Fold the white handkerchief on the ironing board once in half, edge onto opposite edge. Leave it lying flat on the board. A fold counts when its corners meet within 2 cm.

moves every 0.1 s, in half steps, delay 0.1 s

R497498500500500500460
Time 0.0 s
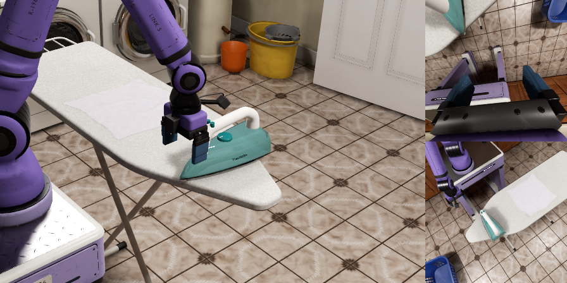C531 R496707579500600500567500426094e440571565

R486492517500500500460
R465482544500498500460
R449474567500498500460
R441472579
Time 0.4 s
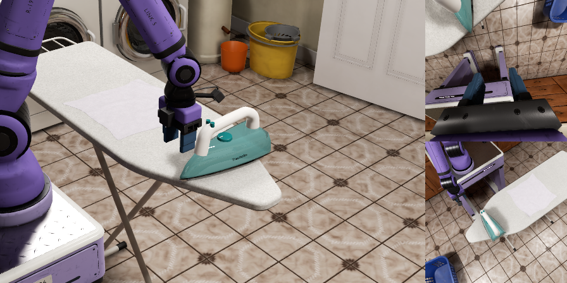C531 R492705586500600500568500427038e436570566

R439476582500498500500
R439480582
R439484584501498498500
R438488586
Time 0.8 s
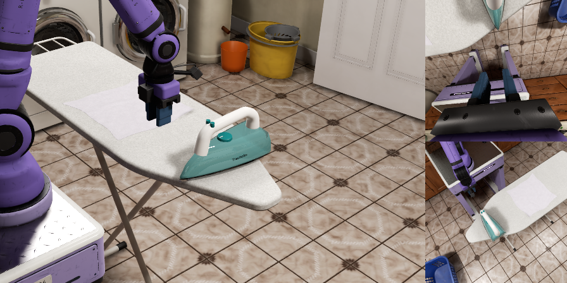C531 R478700604500600500569500427027e426567569

R437492583502498501500
R437496583502496501500
R439504584
R439512584500498500500
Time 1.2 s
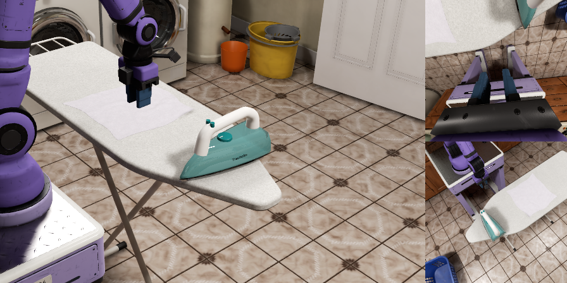C531 R464699622500600500570500429027e422567574

R440522583500498500500
R440532580502498501500
R445544574502498501500
R450556568
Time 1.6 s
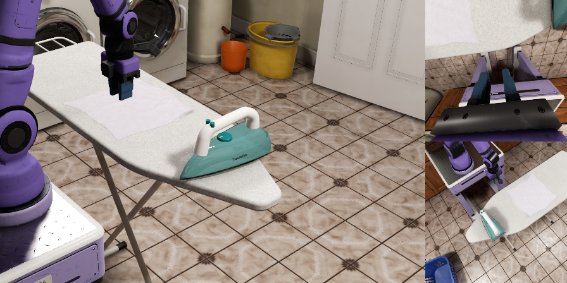C531 R451706640500600500571500430027e424570585

R456572558503498500500
R464584546503496500500
R476584532
R484578518500498500500
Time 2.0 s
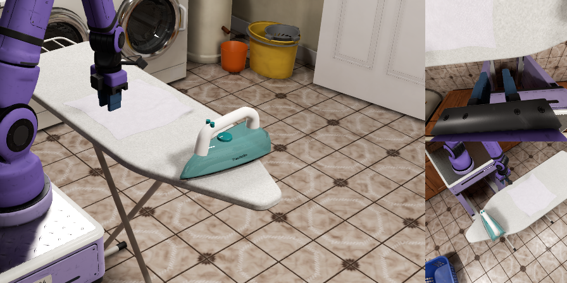C531 R443723652500600500573500431027e429578604

R494552508
R497520500
hold
hold
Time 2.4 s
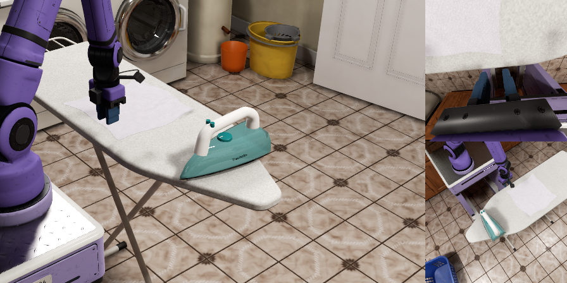C531 R441732654500600500573500432027e432585616

hold
hold
R498498499
R498496499
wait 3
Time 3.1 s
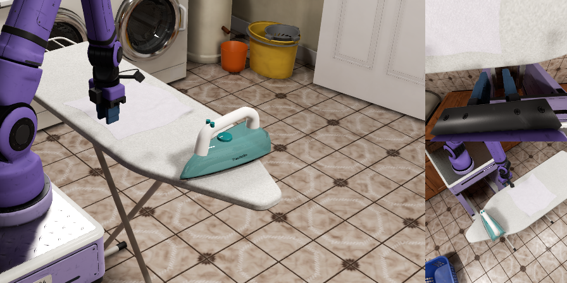C531 R441732654500600500573500432027e432585615

R510514503
R527538512
R537554518
R539558520
R527548515
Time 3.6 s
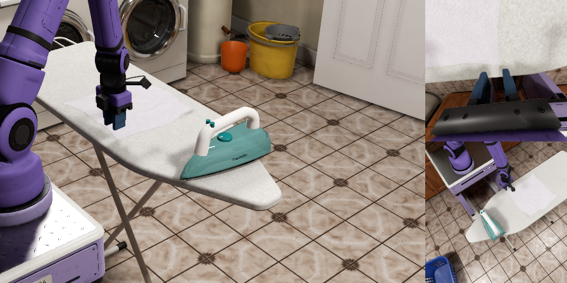C531 R447739656500600500573500431027e437591622

R510532506
R502518501
R498508499
R497502497
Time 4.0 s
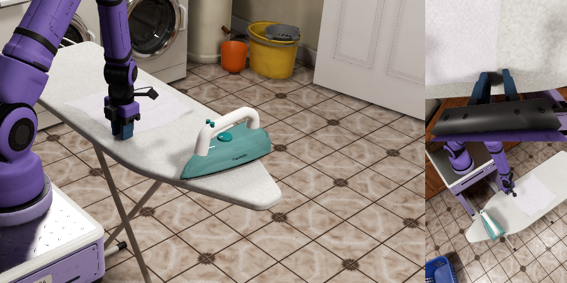C531 R450747659500600500573500432027e441598628

R497502497
R498504499
hold
R498502499
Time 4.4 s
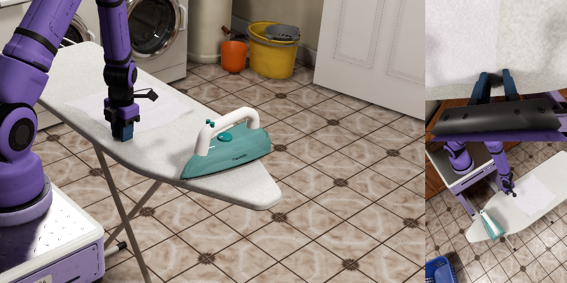C531 R450748658500600500573500432027e441599629

R498504499
hold
hold
R498502499500502500474
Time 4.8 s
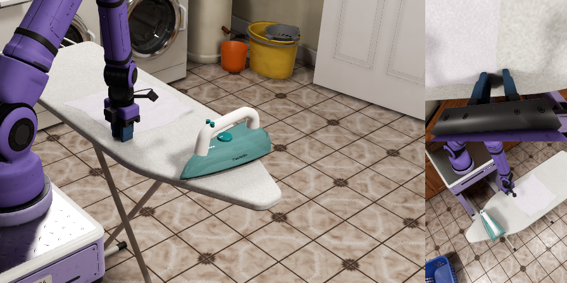C531 R450748658500600500573500432026e441599629

hold
hold
hold
hold
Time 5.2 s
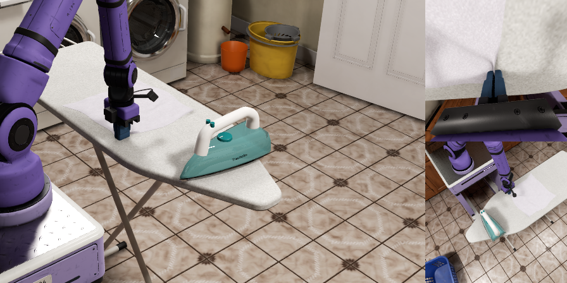C531 R450748659500600500572500431002e441599629

hold
R496474505
R492448512
R484430525
R475422536
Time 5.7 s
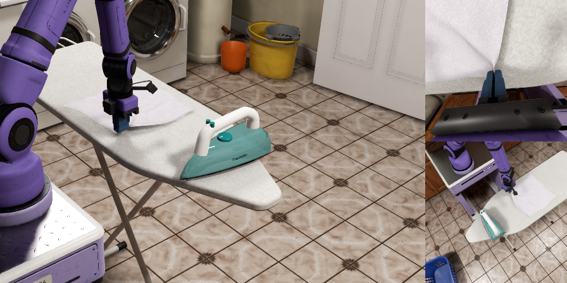C531 R449741661500600500572500431002e439595625

R464422548497500497500
R456432558494500492500
R447450565486502486500e429494521
R440466567480502480500
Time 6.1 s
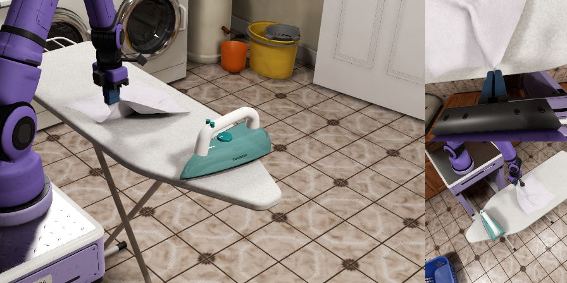C531 R440726672504600496572495431002e428587621

R437486568477502478500
R432500568477502478500
R433518564477502478500
R434530559478502476500
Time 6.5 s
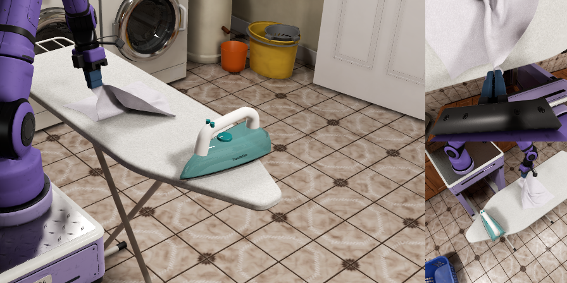C531 R426724687520596479568471433002e411592632

R435542552478502476500
R436554545477502478500
R446558533478504479500
R454554524483502483500
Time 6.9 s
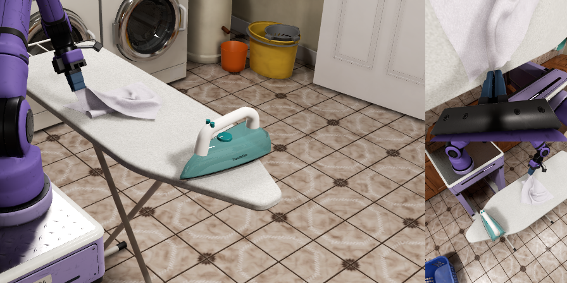C531 R412735699536586463560448439002e396609648

R466546516488500487500
R477536509492500491500
R487520502
hold
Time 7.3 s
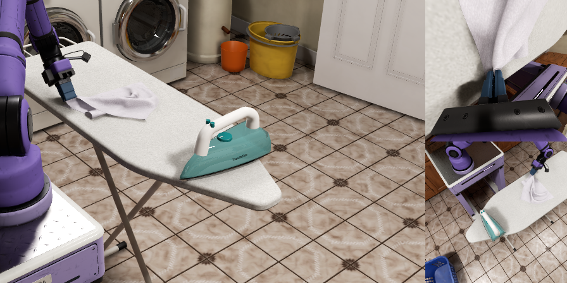C531 R405744702543578455554438443002e386624657

hold
hold
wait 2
R500498497500500500518
hold
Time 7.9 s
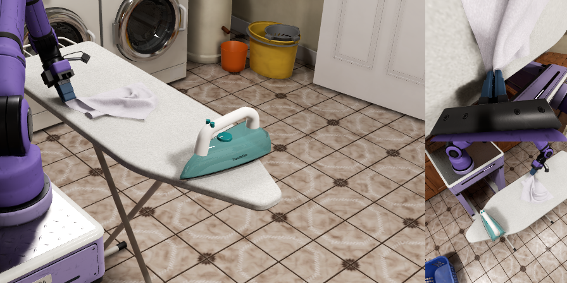C531 R405744702543579456554438443002e386624658

hold
hold
R497486503500502500500
R494462510
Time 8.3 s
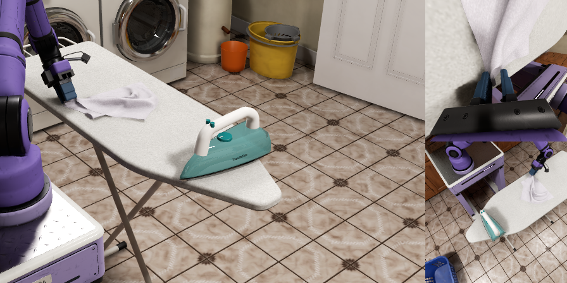C531 R405744702543579455554438443020e386624658

R499444510506506502500
R517440499513518503500
R536446489517526504500
R548454480519528506500
